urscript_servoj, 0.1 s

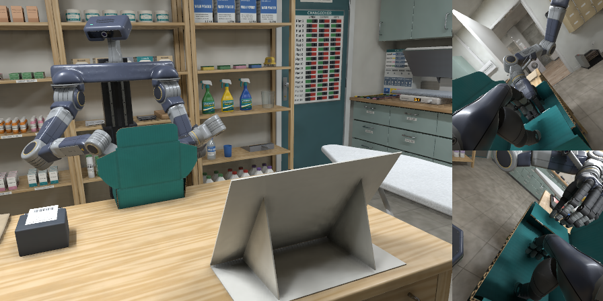R joints 28 54 -69 79 78 -75 -50, 481 -20 877, 1 1 -100, 0 100 1, 62, tips 15 7 124, 21 84 125, 4 84 125, -13 85 122, -27 87 109. L joints 22 36 -17 81 79 -102 -67, 479 88 967, 2 -47 -88, -2 88 -47, 39, tips 15 -10 125, 21 -64 126, 4 -65 125, -12 -63 122, -27 -66 109. Torso joints 578. Base. Camera 1774 -189 1347, -90 36 -25, 38 92 -3
servoj([0.4869, 0.9430, -1.2004, 1.3829, 1.3679, -1.3130, -0.8804]) # right
rq_move(91) # right
set_thumb([0.015, 0.007, 0.124]) # right
set_index([0.021, 0.084, 0.125]) # right
set_middle([0.004, 0.084, 0.125]) # right
set_ring([-0.013, 0.085, 0.122]) # right
set_little([-0.027, 0.087, 0.109]) # right
servoj([0.3831, 0.6354, -0.2990, 1.4201, 1.3859, -1.7803, -1.1689]) # left
rq_move(151) # left
set_thumb([0.015, -0.010, 0.125]) # left
set_index([0.021, -0.064, 0.126]) # left
set_middle([0.004, -0.065, 0.125]) # left
set_ring([-0.012, -0.063, 0.122]) # left
set_little([-0.027, -0.066, 0.109]) # left
set_torso([0.578])
set_base([0.000, 0.000, 0.0000])

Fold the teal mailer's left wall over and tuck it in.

servoj([0.4840, 0.9326, -1.2112, 1.3652, 1.3577, -1.3064, -0.8936]) # right
rq_move(97) # right
set_thumb([0.015, 0.010, 0.124]) # right
set_index([0.021, 0.085, 0.126]) # right
set_middle([0.004, 0.083, 0.125]) # right
servoj([0.3702, 0.6756, -0.3563, 1.4497, 1.2705, -1.8000, -1.1080]) # left
rq_move(158) # left
set_thumb([0.015, -0.016, 0.124]) # left
set_index([0.021, -0.061, 0.124]) # left
set_middle([0.004, -0.062, 0.125]) # left
set_ring([-0.012, -0.061, 0.122]) # left
set_little([-0.027, -0.063, 0.109]) # left
set_torso([0.577])
set_base([0.000, 0.000, 0.0001])
